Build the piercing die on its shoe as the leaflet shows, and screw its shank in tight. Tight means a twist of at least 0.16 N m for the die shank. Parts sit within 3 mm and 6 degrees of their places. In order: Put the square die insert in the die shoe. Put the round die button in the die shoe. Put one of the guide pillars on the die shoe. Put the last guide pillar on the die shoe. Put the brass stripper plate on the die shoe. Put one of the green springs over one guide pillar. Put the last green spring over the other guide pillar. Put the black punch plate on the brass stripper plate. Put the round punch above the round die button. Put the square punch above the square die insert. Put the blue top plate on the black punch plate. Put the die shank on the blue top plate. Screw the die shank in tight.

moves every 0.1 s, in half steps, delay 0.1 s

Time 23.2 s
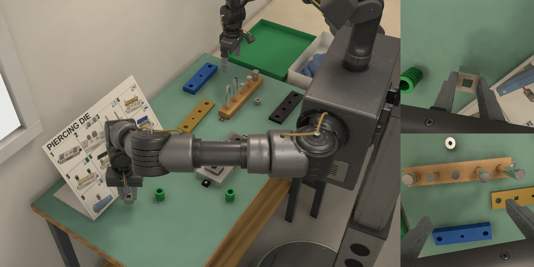C544 R528770625500600500454500411110e584690641 L439802490500600500400500503029e468702444

L581466553
L594460562
L599460562499502497500e502474532
L599466565499504497500
L600474568499508497500
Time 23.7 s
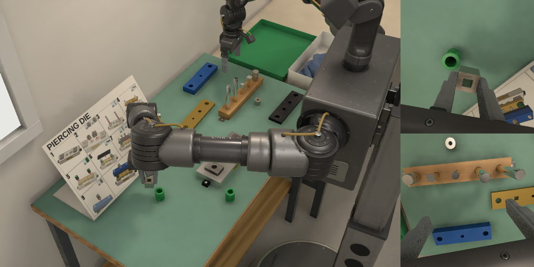C544 R528770626500600500454500411110e584690641 L459794502500600500400500504029e468697450

L603482571500514500500
L604490570500522500500
L606500566500526500500e516502575
L606508561500528500500e521504580
L607512562501530498500e525510584
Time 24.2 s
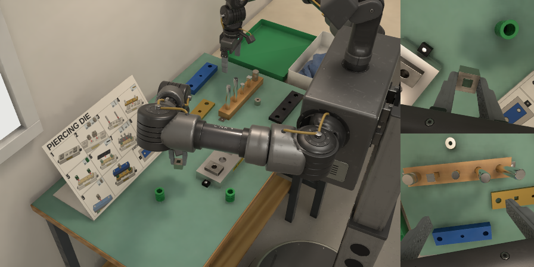C544 R528770626500600500454500411110e584690641 L483792518500600500402500518029e472697467

L606514561501532498500e531514587
L605514563501532498500
L605516563500532500500
L603514567500530500500
L600514563500530500500
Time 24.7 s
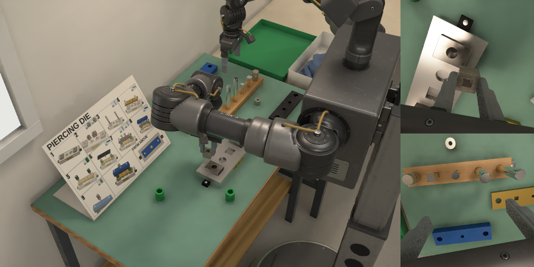C544 R528770626500600500454500411110e584690641 L508795533500600500410500543029e482701488

L583514553500524500500
L562516537500518500500
L532524521500510500500
L512530508e513518515
L500524500e504512504
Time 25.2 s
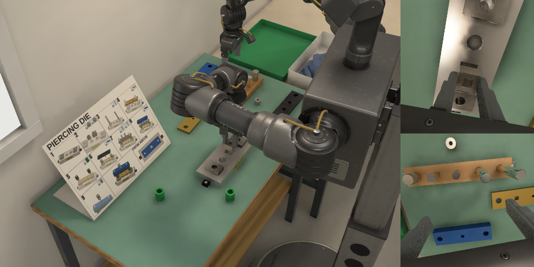C544 R528770626500600500454500411110e584690641 L523800543500600499418500557029e491706500

hold
hold
hold
hold
L500500500
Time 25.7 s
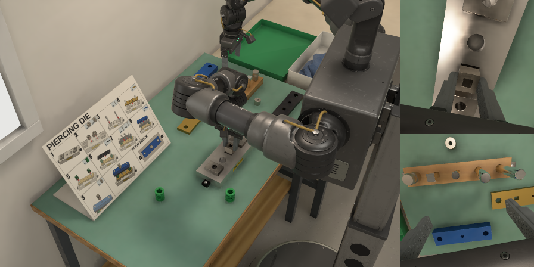C544 R528770626500600500454500411110e584690641 L524802543500600500418500557029e491706500

L498504499502502501500
L498508499
L500510500
L500512500
L500514500
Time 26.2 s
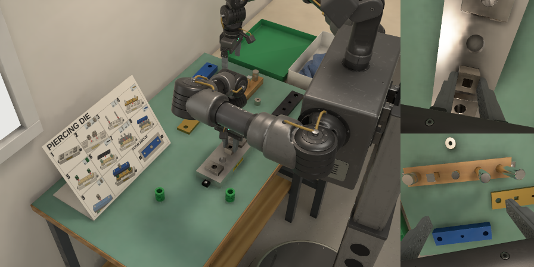C544 R528770625500600500454500411110e584690641 L523804543499600500418499557029e491707500

L500518500
L502516501
hold
hold
hold
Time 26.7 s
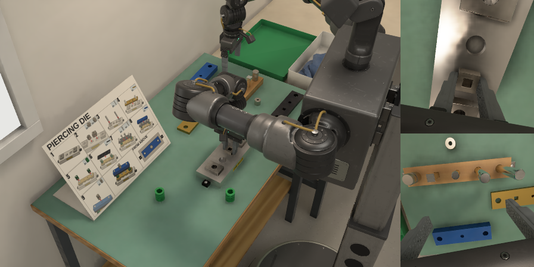C544 R528770625500600500454500411110e584690641 L523807543499600500418499557029e491709500

hold
R499500502500500500460 L503506499501500498515
R500500500500500500460
R500500500500500500460
R500498500500500500460
R500498500500500500464
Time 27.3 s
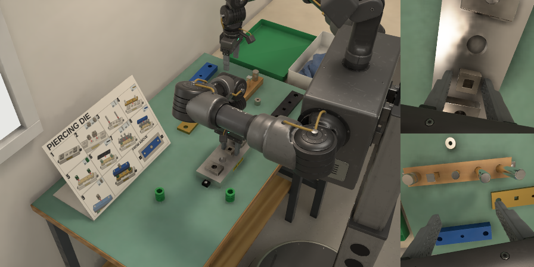C544 R528770626500600500454500411066e584690641 L523807543500600501418500557044e491710499

hold
hold
hold
R510502498500494500500 L498490499
R528504494500484500500e521486506 L498470499
R553512488500468500500e538476512 L491448487
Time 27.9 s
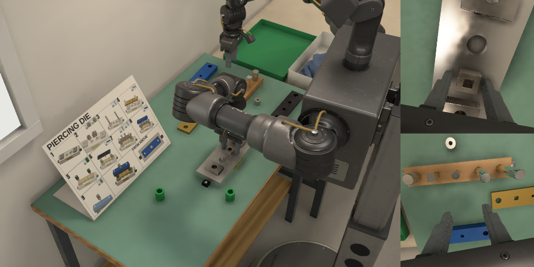C544 R529770625500600500456500410044e586689642 L523806543500600501418500558044e490709499

R577520480500450500500e553466515 L482434464
R586536476500436500500e555480516 L469428440
R583556472500430500500e547508517 L460432422
R567576473500438500500e533534514 L456432413e452434421
R557594475498454499500e521554512 L453432410e460414418
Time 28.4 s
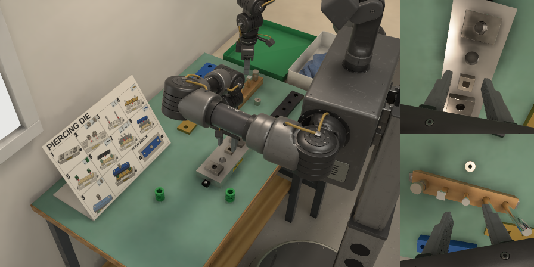C544 R546779621500600500500500400044e597688645 L517791531500600501418499557044e481695486

R546604480498472499500e513570509 L457436407e467416414
R539604484 L457434403e468424402
R529592487 L459438399498500499500
R515568492 L455440397
R503538495 L451442397
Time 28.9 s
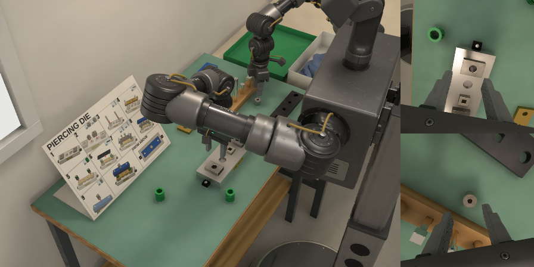C544 R556802617500600500517500401044e598703646 L507775509500600501418499557044e473679462

R499518497 L451442395
L453442396
L456442395e512458363
L454442395e526448363
L452442394e538444365
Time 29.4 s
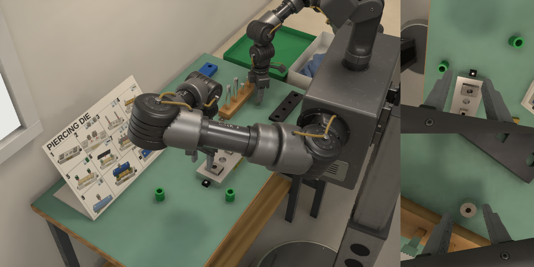C544 R556806616500600500517500401044e598704646 L496762485500600501418499557044e473668429

L454442399e544458370
R500500500500498500500 L456442400498498499500e549474375
L456444404e555474389
L456444409e556476401
L460450422
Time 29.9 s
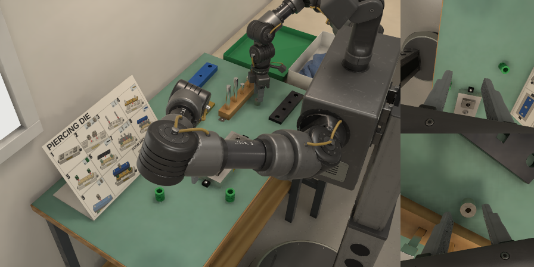C544 R556806616500600500518500402044e598704646 L485748461500600501418500557044e485660400

L471462441
L480478463497500501500e523492471
L488490483e512490490
L496496496e504490500
hold
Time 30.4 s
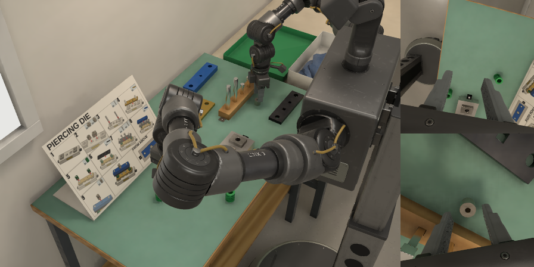C544 R556806616500600500518500402044e598704646 L479741450500600500418500557044e490659391

hold
R499512497
R500522496
R500530496
R501526498
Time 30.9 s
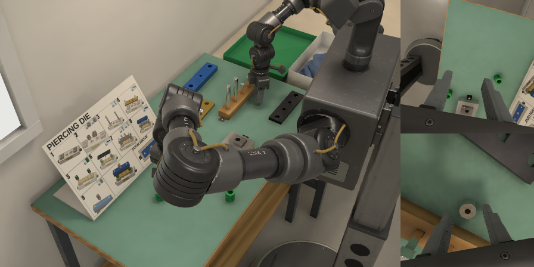C544 R556808616500600500518500402044e597706646 L479741450500600500418500557044e490659392

R500518500
hold
hold
hold
hold
R500500500502500501471
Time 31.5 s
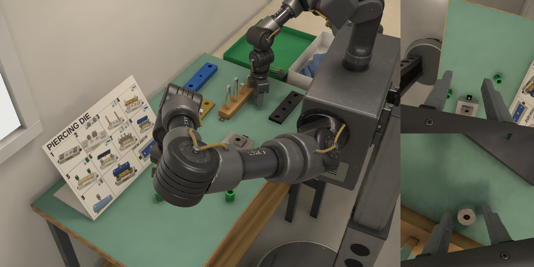C544 R556811615500600500518500402044e597708645 L479741450500600500418500557044e490659392

hold
hold
hold
R500496500
R499480497
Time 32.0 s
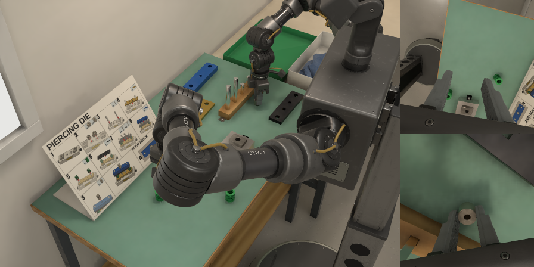C544 R556811615500600501518501402025e596708645 L479741450500600500418500557044e490659392

R495462488
R484446465500496500500e473464496
R472438439498490499500
R460438418500484500500
R454444404501482498500
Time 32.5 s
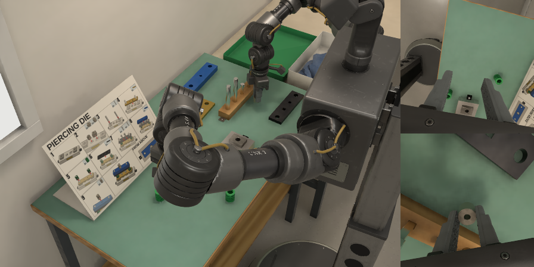C544 R552801608500600500522500402025e589701643 L480741450500600500418500557044e491660392

R452456398501484498500
R451462395498484499500e396476444
R451466395498484499500e398476436
R448470394500486500500e396478426
R449482392500486500500e400488419
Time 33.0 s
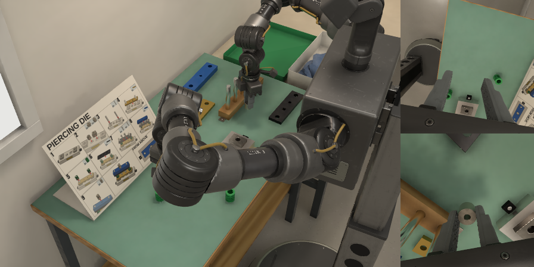C544 R541791584500600500535500406025e564696630 L479741450500600500418500557044e490659392

R448488389499488502500
R450494390499486502500
R450498390500486500500
R450506390500482500500
R449518392500478500500
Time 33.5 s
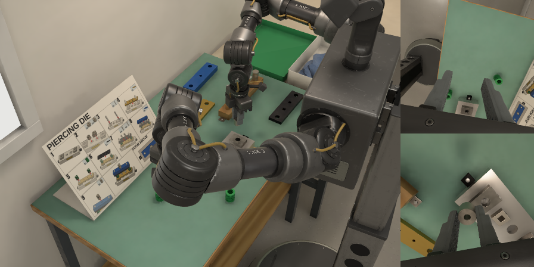C544 R528789558500600501545500411025e544696608 L479741450500600500418500557044e490659392

R451534393499474502500e440526396
R453542401499474502500e451528400
R460540420499476502500
R469532442499482502500
R483534467499488502500
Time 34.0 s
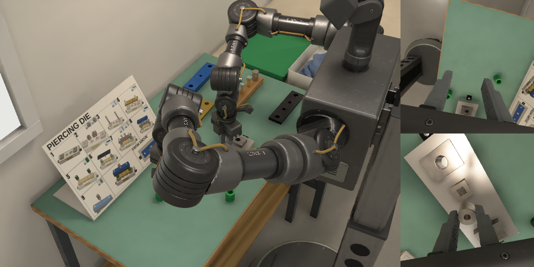C544 R517797535500600500562500421025e533703586 L479741450500600500418500557044e490659392

R492532489
R498522499
hold
hold
hold
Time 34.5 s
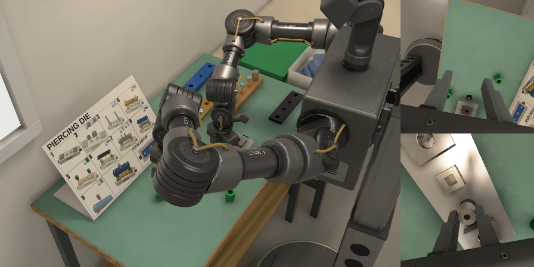C544 R515802532499600500565500424025e532706584 L479741450500600500418500557044e490659392

R504502500499500497500
R506504501
R504508502
R502510501
R500514500
R500514500
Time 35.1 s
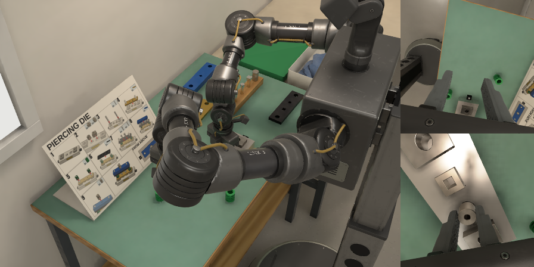C544 R516804533501600500565499424025e532708584 L479741450500600500418500557044e490659392

R500516500
R500514500
hold
hold
hold
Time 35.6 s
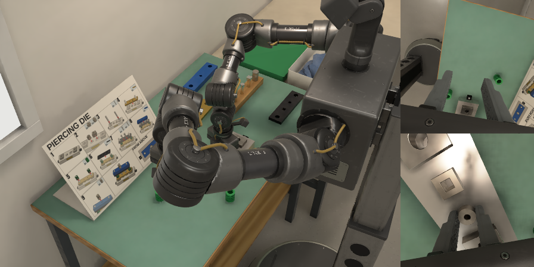C544 R516807532500600500565500424025e532710584 L479741450500600500418500557044e490659392

R499504502500500500514
R499504502500500500513
hold
R500500500
R501490498
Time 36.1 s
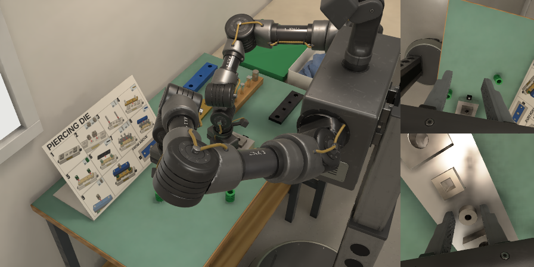C544 R516807533500600500565500424038e532710584 L479741450500600500418500557044e490659392

R503472499
R503452513
R505438534
R509434558500498500500e516442557
R514436579e530438571
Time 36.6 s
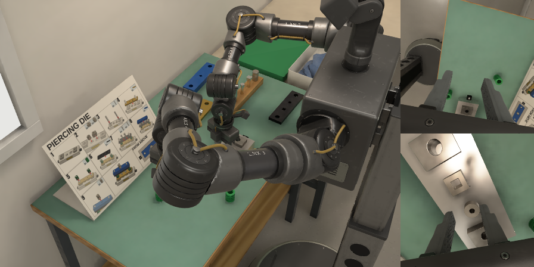C544 R517796538500600500565500424038e534702590 L479742450500600500418500557044e490659392

R515436592500496500500
R513436600500496500500
R511442604500494500500
R513448609501492498500
R514454612501490498500
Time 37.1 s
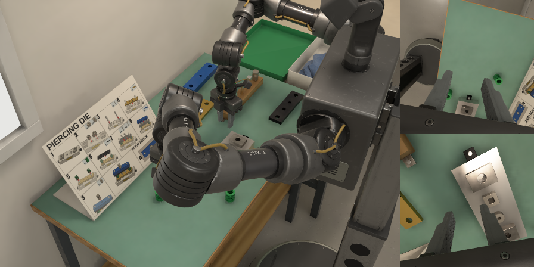C544 R520782561500600500568500427038e546689610 L479741450500600500418500557044e490659392

R514456612500490500500e570458575
R513462614500488500500
R511468617500486500500
R513480614500482500500
R512490606502480501500
